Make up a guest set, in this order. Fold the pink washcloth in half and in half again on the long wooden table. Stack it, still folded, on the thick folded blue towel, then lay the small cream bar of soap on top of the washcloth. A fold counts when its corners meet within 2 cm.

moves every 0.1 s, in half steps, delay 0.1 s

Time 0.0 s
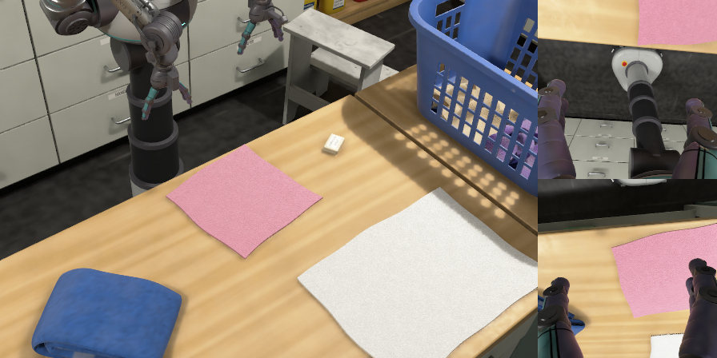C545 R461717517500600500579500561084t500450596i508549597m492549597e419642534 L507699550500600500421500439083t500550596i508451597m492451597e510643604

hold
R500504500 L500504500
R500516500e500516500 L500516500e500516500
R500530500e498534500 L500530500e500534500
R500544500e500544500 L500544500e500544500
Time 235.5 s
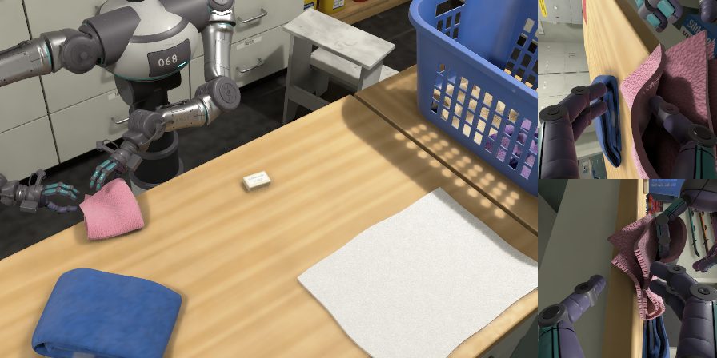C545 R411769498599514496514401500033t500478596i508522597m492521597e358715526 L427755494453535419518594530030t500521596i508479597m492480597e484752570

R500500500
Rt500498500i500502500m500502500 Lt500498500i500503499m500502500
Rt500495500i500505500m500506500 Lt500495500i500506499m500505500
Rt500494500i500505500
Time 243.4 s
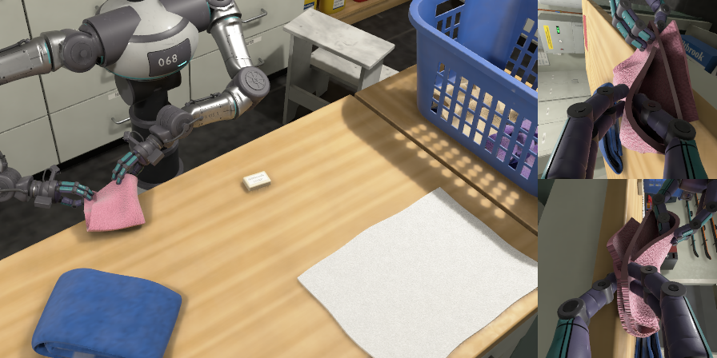C545 R418765498599514496514401500004t500490598i508505598m492506598e358714527 L436755502437535431524594526002t500509598i508496598m492497599e501746571

hold
R500498500
R500496500t500515492i500490494m500490494 L500500500
R500494500t500502497i500503498m500502498 L500500498
R500494500t500492498i500512498m500511498
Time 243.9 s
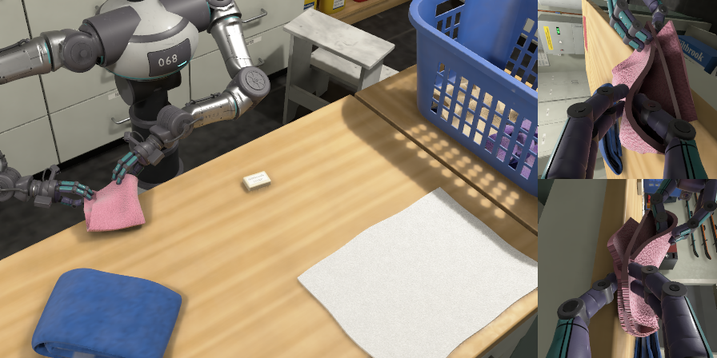C545 R418765498599514496514401500007t500490597i508507598m492508598e358714527 L436755502437535431524594526002t500509598i508496598m492497599e501746571

R500494500t500491499i500513499m500512499 L500500498
R500494502t500491499i500512499m500510499 L500502498
Rt500496500i500505500m500505500 L498510498500496500500
Rt500499500m500501500 L496516498500490500500
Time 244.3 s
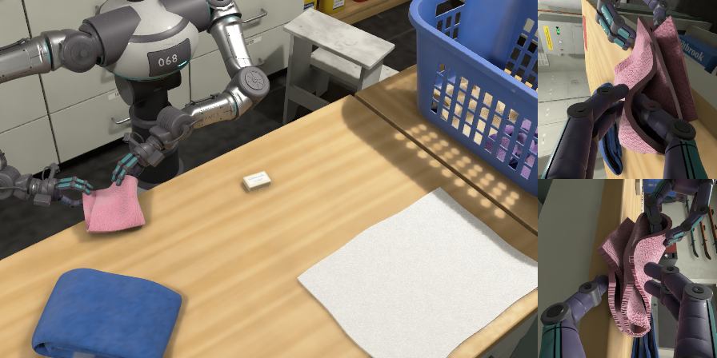C545 R418764498599514496514401500028t500480596i508519597m492518596e358713527 L436756501438535430524593526002t500509598i508496598m492497599e501746571

L494516499500490500500
Ri500499500 L492512499500492500500
L492510499500494500500
L492508497500494500500
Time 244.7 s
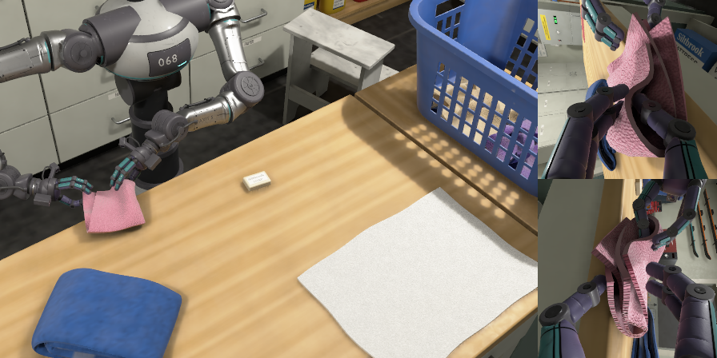C545 R418764498599514496514401500027t500480596i508519597m492518597e358713527 L434759501442535426522593528002t500509598i508496598m492497599e497751572

L494504499
L498502500
hold
hold
R500498500t500498500i500502500m500502500 L504494502505500513500
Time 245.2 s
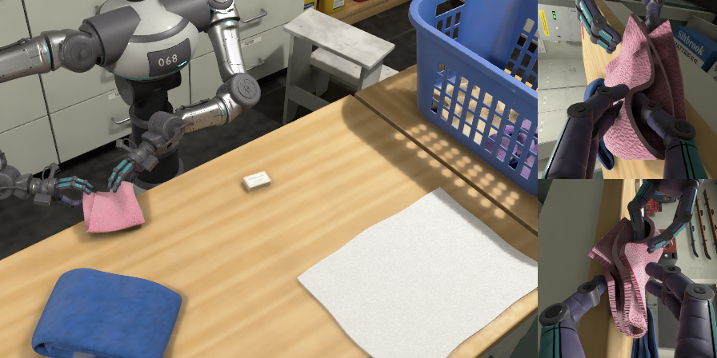C545 R418764498599514496514401500027t500480596i508518597m492518597e358713527 L434760501444535425521593528002t500509598i508496598m492497599e496751573

R500496500t500495500i500506500m500506500 L506488501511500527500
R500494500t500491500i500509500m500509500 L506484501513500531500
R502492500t500490500i500510500m500510500 L504484502511498531500
R502492500t500493500 L502486500510496533500m500518490
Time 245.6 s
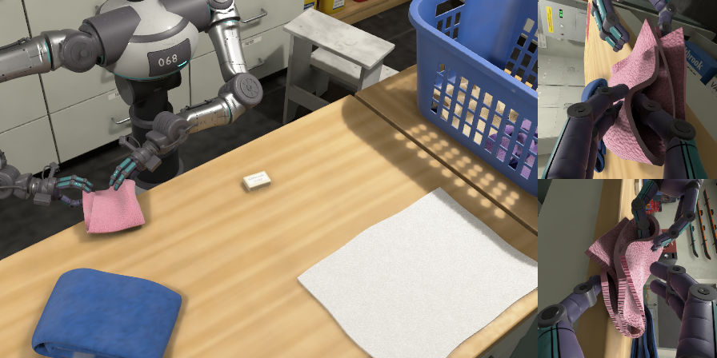C545 R418763498599514496514401500040t500474596i508525597m492525597e358712527 L434757501438530428505593535001t500509598i508496598m492497599e497752574

R500492500 L500488500510494533500
R500494500 L498490498511494529500
R500494502 L494490497511494525500
R502494502 L490496497506492515500
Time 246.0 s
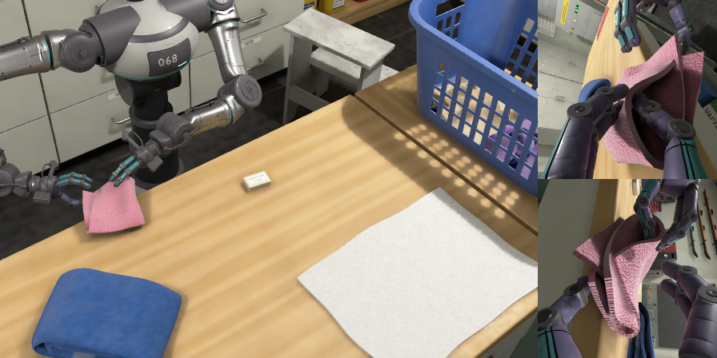C545 R419762498599514496514401500050t500469596i508530597m492530597e358711528 L434755501435521427482589542001t500509598i508496598m492497599e495755575

R502494500 L490498497500492504500
R500496500 L494500499
hold
hold
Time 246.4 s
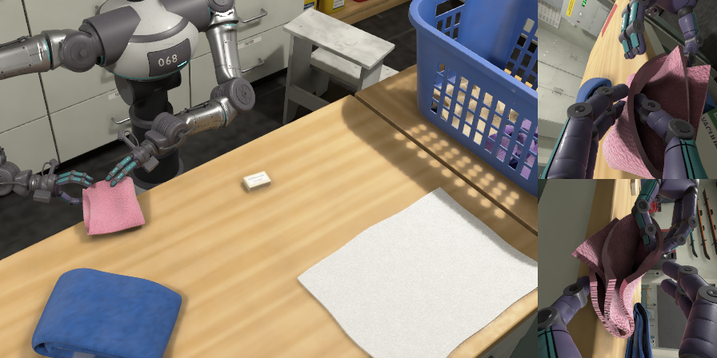C545 R419761498599514496514401500050t500469596i508530597m492530597e358711528 L433754500437520425477588542001t500509598i508496598m492497599e492757576

hold
R498502500 L498500500
R496504498
R492506499 L496498500
R486506500 L496498500
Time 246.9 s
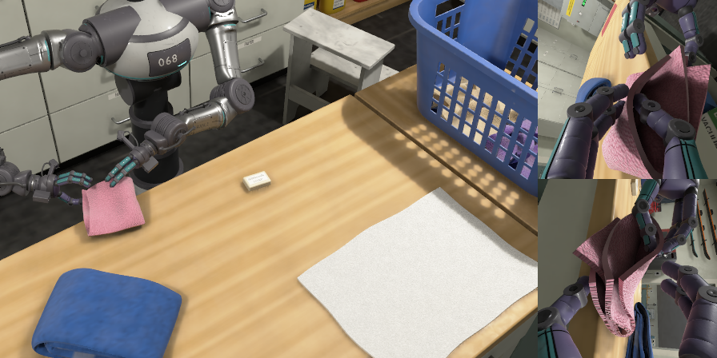C545 R418761498599514496514401500050t500469596i508530597m492530597e358711528 L432754500437520425477588542001t500509598i508496598m492497599e492757576

R482504498 L494500501
R483500496 L494500501
R488494497
R492492499
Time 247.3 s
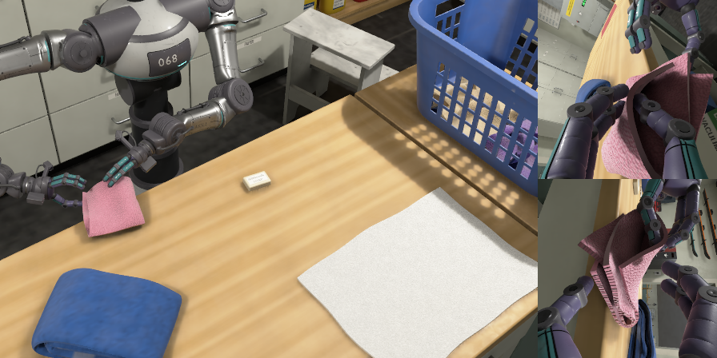C545 R414762497599514496514401500050t500469596i508530597m492530597e357711528 L431754500437520425477588542001t500509598i508496598m492497599e491757576

R496492500
R498496500 L498500500
hold
hold
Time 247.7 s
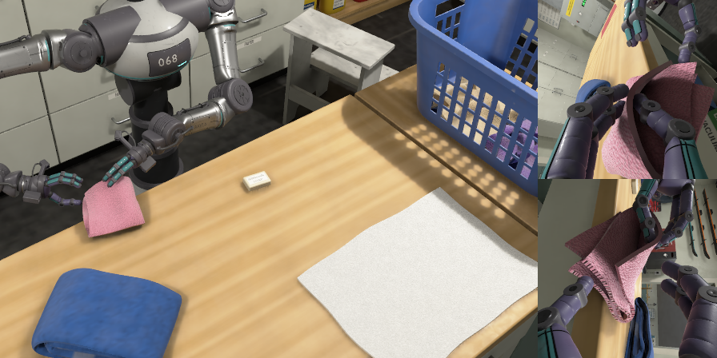C545 R414761497599514496514401500050t500469596i508530597m492530597e357710529 L431754500437520425477588542001t500509598i508496598m492497599e491757576

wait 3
R506504501
R510506501 L500498502
R514504500 L500498504
R514500502 L500500504
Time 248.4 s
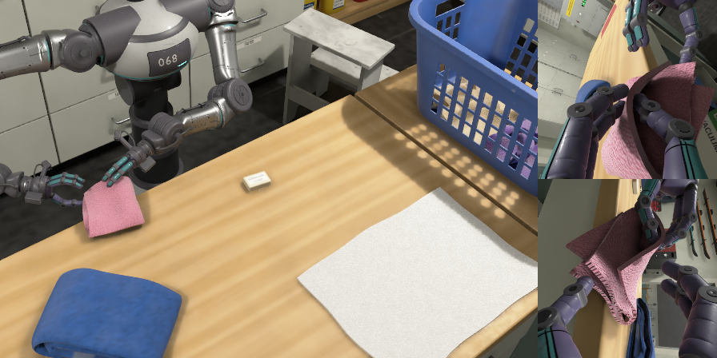C545 R415762497599514496514401500050t500469596i508530597m492530597e358711528 L431754500437520425477588542001t500509598i508496598m492497599e491757576

R514500502
R510500503 L498500502
R506500501
L500498502
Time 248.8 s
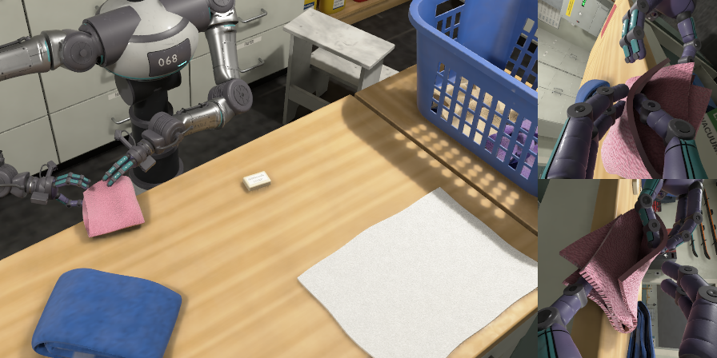C545 R418762497599514496514401500050t500469596i508530597m492530597e358712528 L431754501437520425477588542001t500509598i508496598m492497599e491758576

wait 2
Rt500502500i500498500m500498500
Rt500506500i500495500m500495500
Rt500505500m500495500
Rt500505500i500495500m500495500
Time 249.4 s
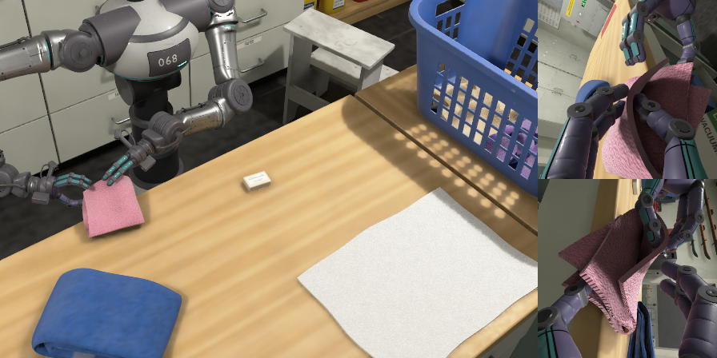C545 R418762497599514496514401500044t500472596i508527597m492527597e358712528 L431754501437520425477588542001t500509598i508496598m492497599e491758576

Rt500505500i500495500m500495500
Rt500505500i500495500m500495500
Rt500505500i500495500m500495500
Rt500505500i500495500m500495500
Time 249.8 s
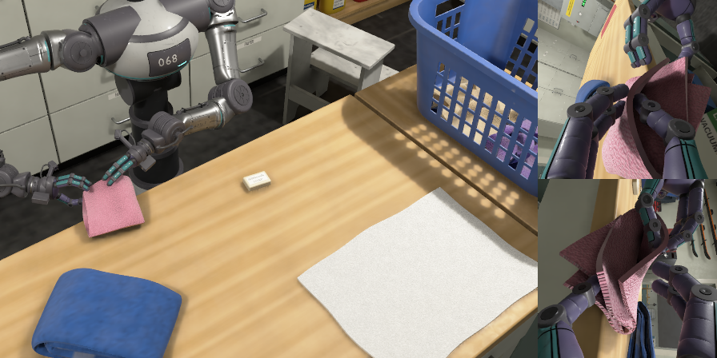C545 R418762497599514496514401500031t500479596i508521597m492521597e358712528 L431754501437520425477588542001t500509598i508496598m492497599e491758576

Rt500505500i500495500m500495500
Rt500505500i500495500m500495500
Rt500505500i500495500m500495500
Rt500505500i500495500m500495500
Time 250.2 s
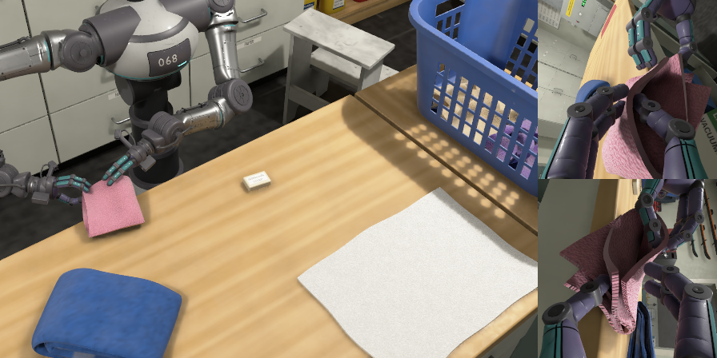C545 R418762497599514496514401500021t500484596i508516597m492516597e358712528 L431754501437520425477588542001t500509598i508496598m492497599e491758576

Rt500505500i500495500m500495500
Rt500505500i500495500m500495500
Rt500505500i500495500m500495500
Rt500505500i500494500m500495500
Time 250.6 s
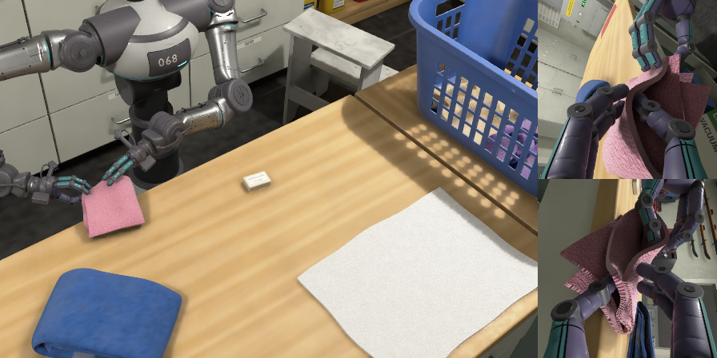C545 R418762497599514496514401500010t500490596i508511597m492510597e358712528 L431754501437520425477588542001t500509598i508496598m492497599e491758576

Rt500505500i500494499m500495500
Rt500505500i500492499m500494500
Rt500506499m500493499
Rt500507499i500491498m500492499
Rt500502499i500489498m500491499
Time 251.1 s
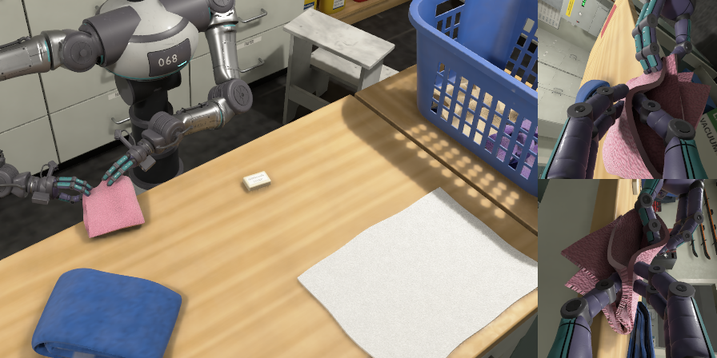C545 R418762497599514496514401500005t500492598i508510599m492507599e358712528 L431754501437520425477588542001t500509598i508496598m492497599e491758576

Ri500494498m500490498
Rt500509496i500490496m500491496
Rt500518492i500485493m500488493
Rt500523488i500481490m500483490
